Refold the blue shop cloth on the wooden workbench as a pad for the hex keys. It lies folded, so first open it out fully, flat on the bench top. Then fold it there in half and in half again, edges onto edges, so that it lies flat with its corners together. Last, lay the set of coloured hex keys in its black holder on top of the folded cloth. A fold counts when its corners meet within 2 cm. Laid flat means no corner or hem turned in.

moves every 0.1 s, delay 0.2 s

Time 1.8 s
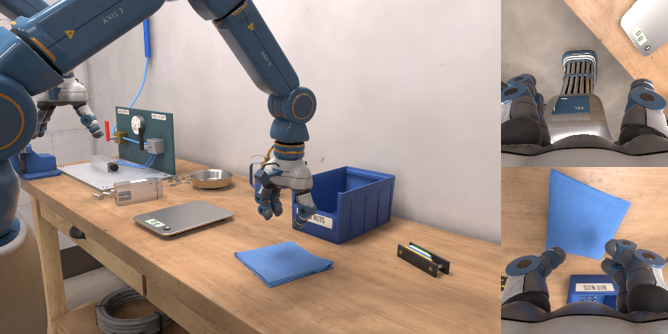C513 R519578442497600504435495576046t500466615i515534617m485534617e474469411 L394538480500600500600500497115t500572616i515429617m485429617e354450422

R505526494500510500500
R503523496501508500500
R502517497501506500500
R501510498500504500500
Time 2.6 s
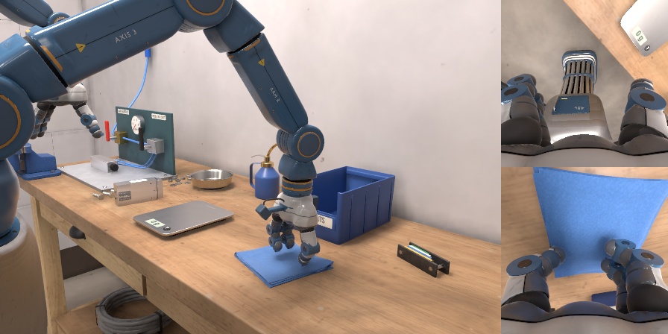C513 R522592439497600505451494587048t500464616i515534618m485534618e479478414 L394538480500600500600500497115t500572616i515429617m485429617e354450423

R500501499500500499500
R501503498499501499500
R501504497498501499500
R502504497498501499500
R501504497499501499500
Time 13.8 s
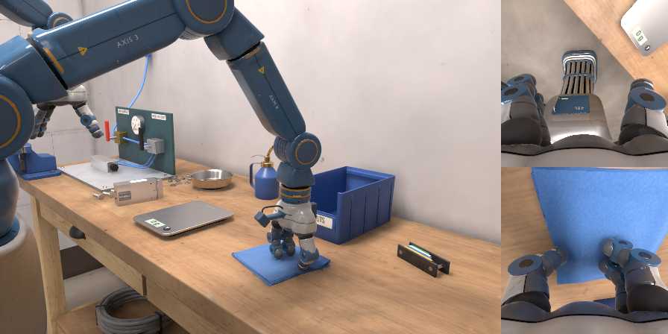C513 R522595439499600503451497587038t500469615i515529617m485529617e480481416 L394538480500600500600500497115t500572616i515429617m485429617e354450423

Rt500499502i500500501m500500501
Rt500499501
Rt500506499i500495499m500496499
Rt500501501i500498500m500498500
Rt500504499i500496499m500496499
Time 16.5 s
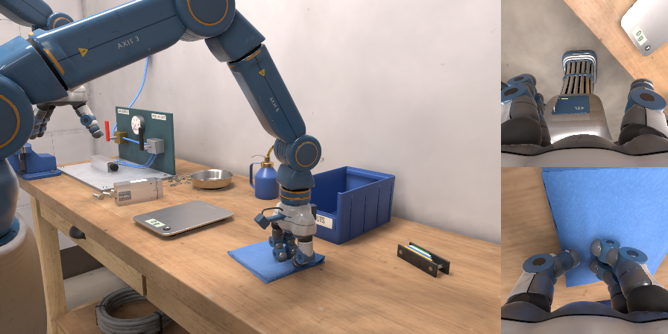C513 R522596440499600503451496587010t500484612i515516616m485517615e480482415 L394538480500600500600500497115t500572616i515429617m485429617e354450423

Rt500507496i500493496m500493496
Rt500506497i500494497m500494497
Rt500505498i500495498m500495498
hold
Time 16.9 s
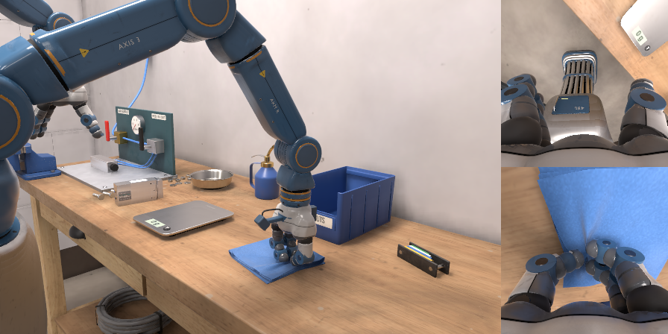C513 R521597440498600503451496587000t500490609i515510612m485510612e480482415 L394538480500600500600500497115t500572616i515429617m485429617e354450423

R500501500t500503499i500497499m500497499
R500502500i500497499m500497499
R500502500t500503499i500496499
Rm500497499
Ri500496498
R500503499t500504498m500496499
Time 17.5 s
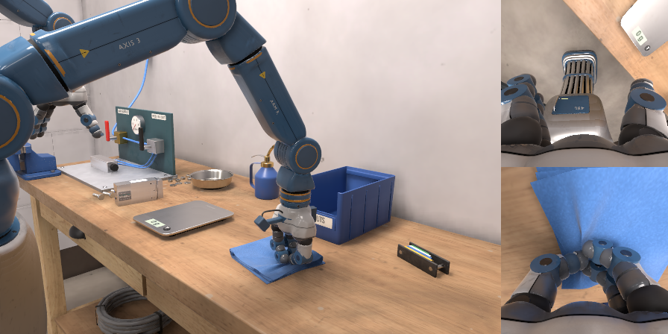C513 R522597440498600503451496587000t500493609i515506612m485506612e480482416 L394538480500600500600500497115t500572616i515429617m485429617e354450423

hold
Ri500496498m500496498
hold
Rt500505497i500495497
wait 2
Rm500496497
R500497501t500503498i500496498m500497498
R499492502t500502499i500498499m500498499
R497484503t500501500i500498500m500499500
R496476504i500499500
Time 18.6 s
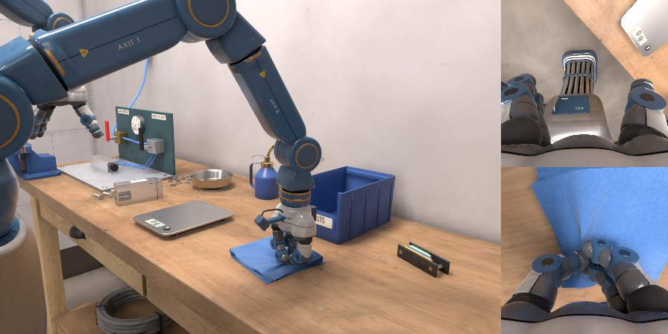C513 R522596440498600503451496587000t500494609i516506612m484506612e480481415 L394538480500600500600500497115t500572616i515429617m485429617e354450423

R497475504t500501500m500499500
R498481503t500501500
R499489502
R500495501
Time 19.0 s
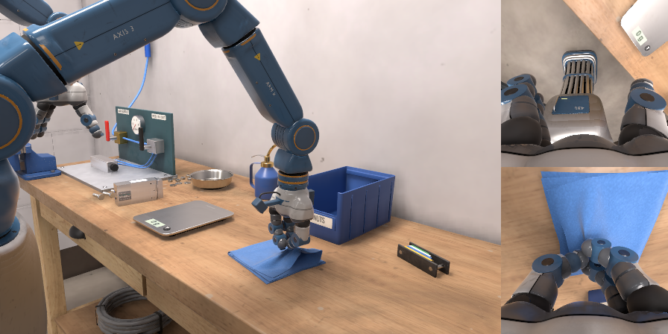C513 R520587442498600503451496587000t500493611i516506613m484506613e476474414 L394538480500600500600500497115t500572616i515429617m485429617e354450423

Rt500496505i499503507m501503507
Rt500497505i499501506m501501506
Rt500498504m501499503
Rt500492502i500501500m500501500
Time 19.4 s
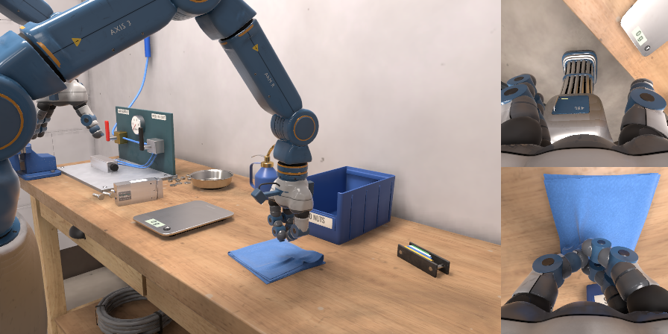C513 R520585442498600503451496587000t500491613i515508618m484509618e476473414 L394538480500600500600500497115t500572616i515429617m485429617e354450423

Rt500486501i500512498m500512498
Rt500481501i500518497m500519498
Rt500483500i500522498m500523500
Rt500483499i500521499m500518500
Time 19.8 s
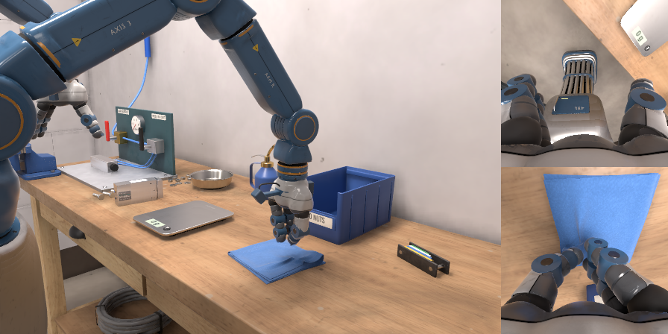C513 R520585442498600503451496587007t500482616i515511620m485512618e476473414 L394538480500600500600500497115t500572616i515429617m485429617e354450423

Rt500488499i500515499m500515499
Ri500510499m500510499
Ri500506500
hold
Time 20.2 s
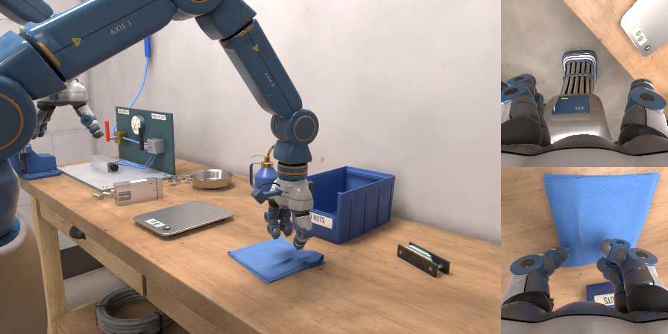C513 R520585442498600503451496587045t500464616i515532617m485532617e476473414 L394538480500600500600500497115t500572616i515429617m485429617e354450423

hold
hold
hold
R497505499500496500500i500499500
R493510498500493500500t500503500i500497500m500498500
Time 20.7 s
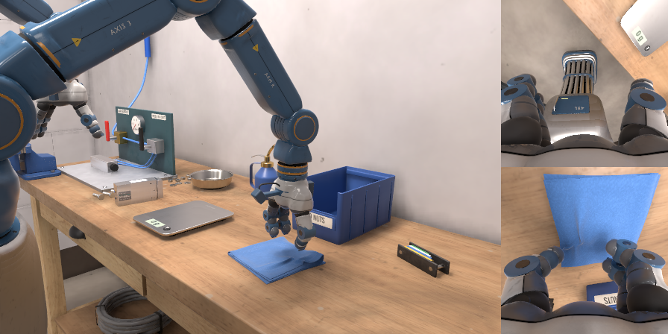C513 R520585442498600503451496587052t500462616i515536618m485537617e476473414 L394538480500600500600500497115t500572616i515429617m485429617e354450423

R492514498499491499500t500502500i500498500
R493515498499491499500t500503499i500497499m500497499
R495514499500495500500t500507498i500494498m500494499
R498513498t500501500i500501500m500499500
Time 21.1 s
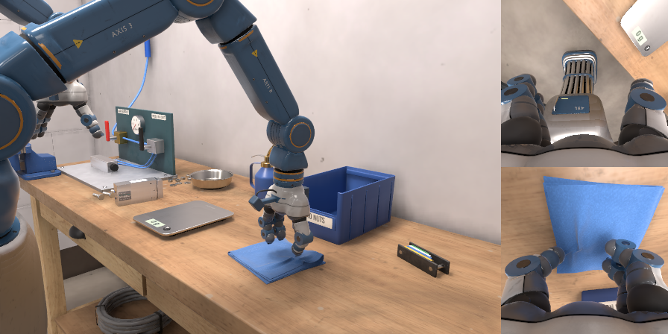C513 R517590442499600502442497581049t500464616i515534618m485535617e477476415 L394538480500600500600500497115t500572616i515429617m485429617e354450423

R500511499t500499501i500502501
R500509500
R500505500
Rt500498501
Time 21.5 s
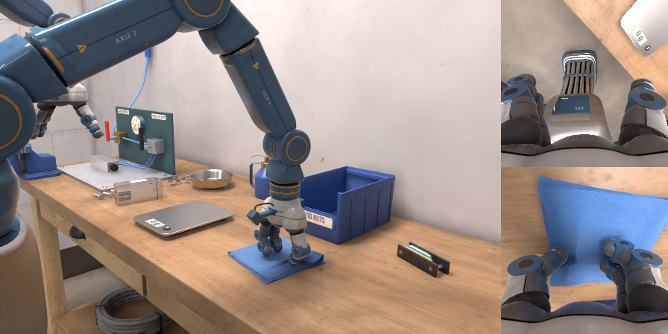C513 R516595441498600502440497580045t500466615i515533617m485533617e478479416 L394538480500600500600500497115t500572616i515429617m485429617e354450423

hold
Rt500497501
hold
R499503500500499500500
R500503500499499500500t500501501i500497500m500498501
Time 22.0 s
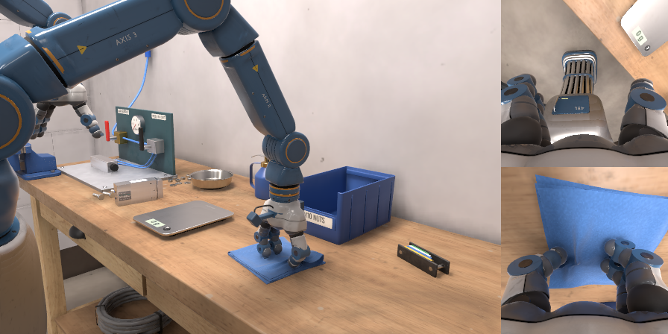C513 R516596441499600502440498580045t500466615i515534618m485534617e478479416 L394538480500600500600500497115t500572616i515429617m485429617e354450423

Rt500502500i500497499m500498500
R500503499t500509497i500492497m500493498
Rt500514495i500487496m500488496
Rt500515494i500487496m500488496
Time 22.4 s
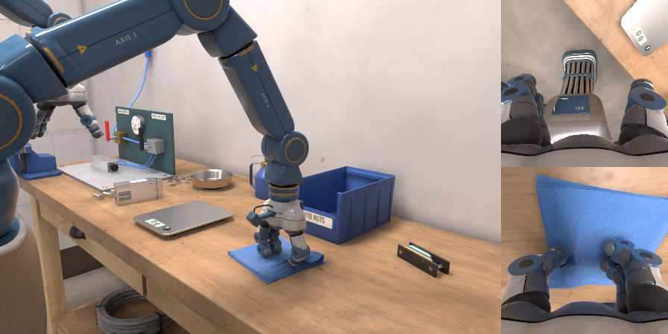C513 R516596441500600500439499579043t500467615i515532617m485532617e478479417 L394538480500600500600500497115t500572616i515429617m485429617e354450423

Rt500513495i500489496m500489496
R500501500t500507498i500492498m500493498
R500501500t500502501i500497500m500497500
R500501500t500497503i500501502m500501502
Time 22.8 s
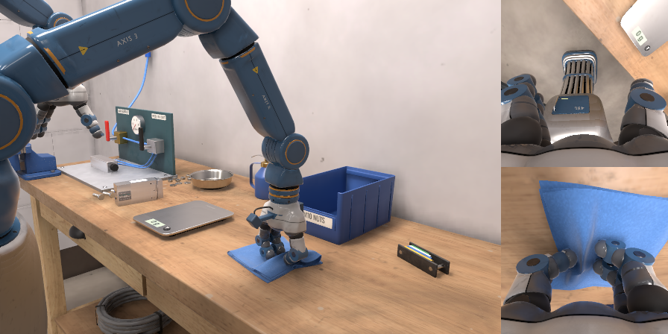C513 R516597441499600501439499579015t500482610i515519613m485520613e478480417 L394538480500600500600500497115t500572616i515429617m485429617e354450423

R500502500t500496504i500503503m500502503
Rt500495504m500503503
Ri500503502m500503502
Rt500495503
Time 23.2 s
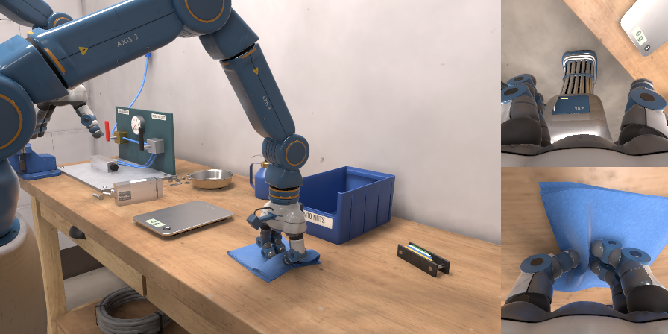C513 R516597442499600501439499579014t500483611i515518615m485519615e478480417 L394538480500600500600500497115t500572616i515429617m485429617e354450423

R500504499t500495503i500503502
Rt500493503i500504502m500504502
Rt500492503i500505502
Ri500505502m500504502
Rt500492504i500506502m500504502
Rt500491504i500506502m500504502
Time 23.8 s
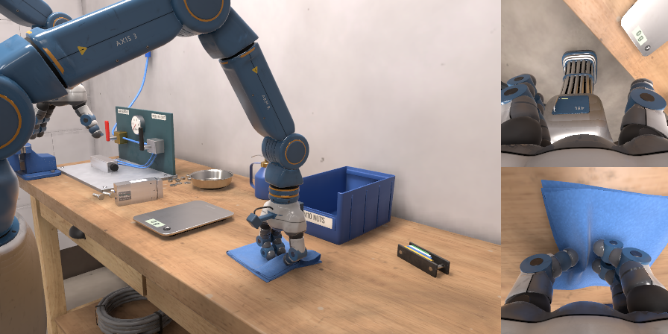C513 R516596442499600501439499579019t500480613i515521616m485522616e478480417 L394538480500600500600500497115t500572616i515429617m485429617e354450423

Rt500491504i500506502m499505502
Rt500490504
Rt500490504
Ri500504501m500504501
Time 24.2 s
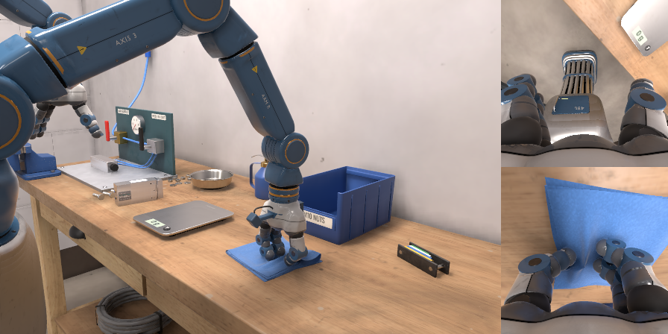C513 R516596442499600501439499579025t500477615i515524617m485524617e478479417 L394538480500600500600500497115t500572616i515429617m485429617e354450423

Rt500490504
Rt500489504
hold
R500507498t500489503
R500507498500500500500t500488503
R500506498499500499500i501501501m500501501
R501504498498501499500t500496503i500498501m500498501
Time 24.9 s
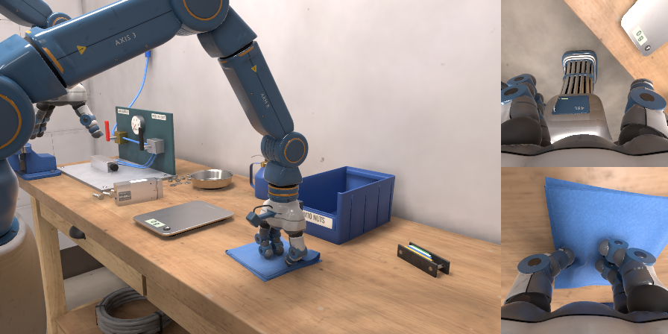C513 R516596442500600501439499579028t500476615i515526617m485526618e477479417 L394538480500600500600500497115t500572616i515429617m485429617e354450423

R501504498498501500500t500501500i500498499m500497499
Rt500510496i500492497m500492497
Rt500516492i500487494m500487494
Rt500515492m500488494
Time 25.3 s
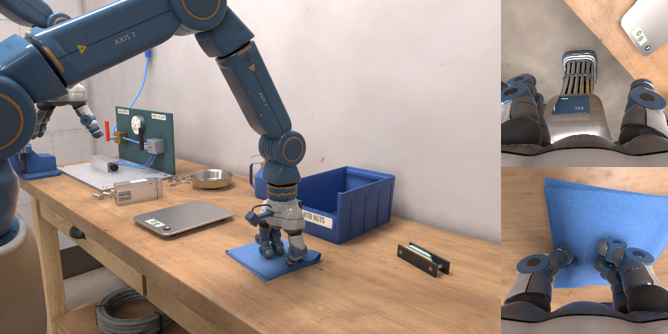C513 R516596442501600499440502580026t500475616i515524617m485524617e477479419 L394538480500600500600500497115t500572616i515429617m485429617e354450423

Rt500511494i500491496m500490495
R500501499i500494497
R500501499t500503499i500496499m500496499
Rt500501501i500498500m500498501
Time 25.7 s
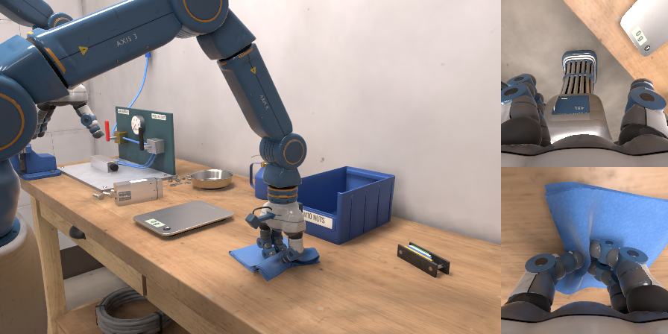C513 R516597442501600498440502580000t500490609i515513612m485512612e477480419 L394538480500600500600500497115t500572616i515429617m485429617e354450423

R500502500m500499501
Rt500500501i500499501
Rt500499501i500501501m500501501
R500503500t500500501i500500501m500500501
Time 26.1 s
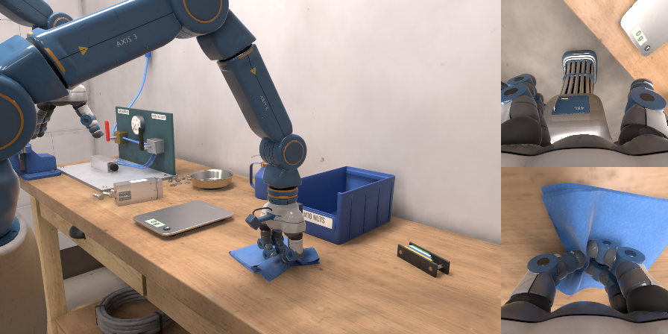C513 R516597441501600499440502580000t500490610i515511613m485511613e477480419 L394538480500600500600500497115t500572616i515429617m485429617e354450423

Rt500504499i500497499m500497499
Rt500505498i500496498m500496498
R500504500t500506496i500495497m500495497
Rt500506496i500494497m500494497
hold
hold
hold
Rt500506496
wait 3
R499494501t500505498i500496498m499496498
R497487502t500503499i500497499m499497499
R496479504i500498499
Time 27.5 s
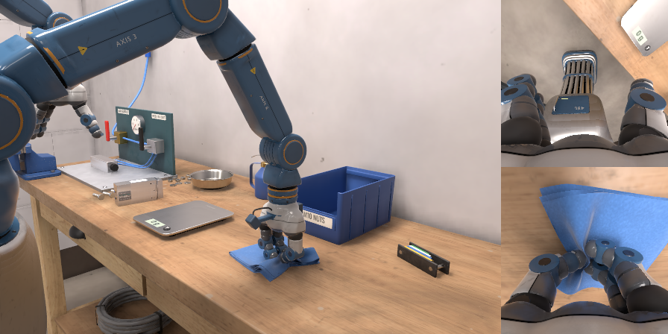C513 R516597442501600499440502580000t500491610i515510613m485510613e477479419 L394538480500600500600500497115t500572616i515429617m485429617e354450423

R496473504
R497476503t500502499i500498499m500498499
R498484503
R499492501
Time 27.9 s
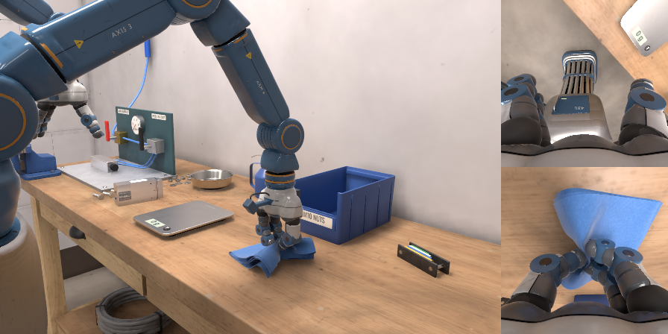C513 R515587443501600499440502580000t500491611i515510614m484510614e473472417 L394538480500600500600500497115t500572616i515429617m485429617e354450423

Rt500502499
hold
Ri500499500m500499500
R500501500
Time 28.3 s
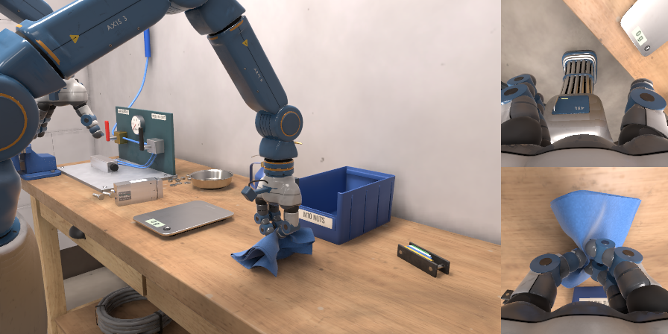C513 R514584444501600499440502580000t500491612i515510614m484510614e472471417 L394538480500600500600500497115t500572616i515429617m485429617e354450423

R501507499
R503515497i500498499m500498499
R504521496
R504522496
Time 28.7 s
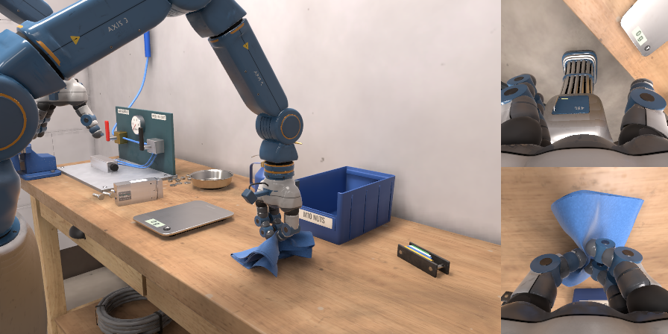C513 R515588443501600498440502580000t500491611i515510614m484510614e474473417 L394538480500600500600500497115t500572616i515429617m485429617e354450423

R503519496
R502515497
R501508499
R500503499
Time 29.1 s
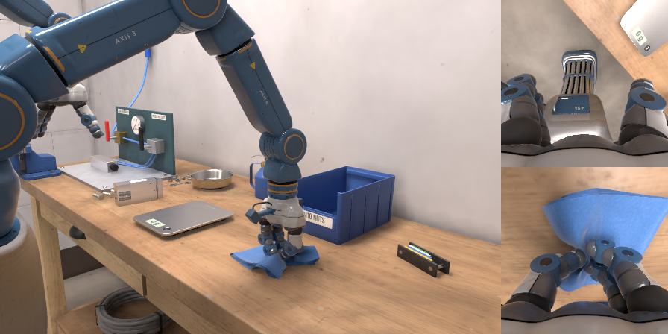C513 R516596442501600498440502580000t500491611i515510614m484510614e477479419 L394538480500600500600500497115t500572616i515429617m485429617e354450423

hold
hold
R500500500
hold
hold
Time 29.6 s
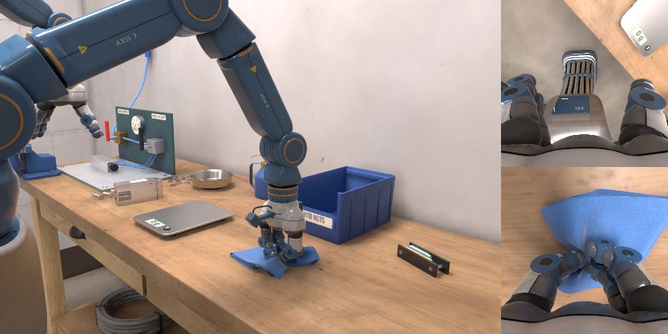C513 R516596442501600499440502580000t500491611i516510614m485510614e477479418 L394538480500600500600500497115t500572616i515429617m485429617e354450423

hold
R500500500
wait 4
Rt500500501i499500500m501500500
Rt500494503i500506502m500505502
Rt500487504i500511503m500511503
Rt500486504i500512503m500512503
Rt500487502i500511502m500512502
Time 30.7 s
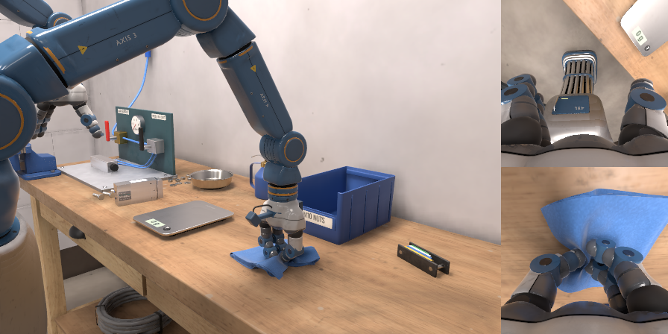C513 R516596442501600499440502580005t500486614i516514615m485513615e477479418 L394538480500600500600500497115t500572616i515429617m485429617e354450423

Rt500490501i499510502m500510502
Rt500492501i499508502m500508502
hold
R500500500t500501500i500501501m501500500
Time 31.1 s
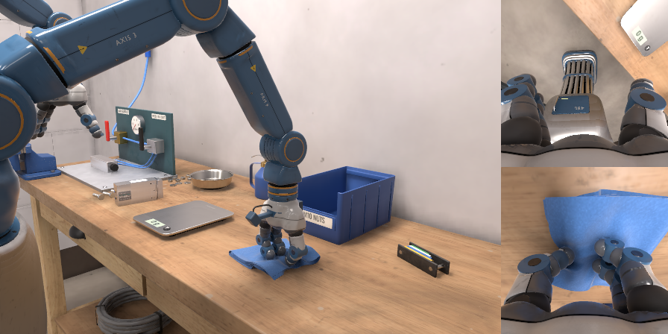C513 R517596442501600499440502580026t500474616i515523617m485523617e477479418 L394538480500600500600500497115t500572616i515429617m485429617e354450423

R500499499t500507498i500496499m500495499
Rt500512496i500492497m500491497
Rt500512495i500491496m500490496
Rt500507496i500494497m500494497
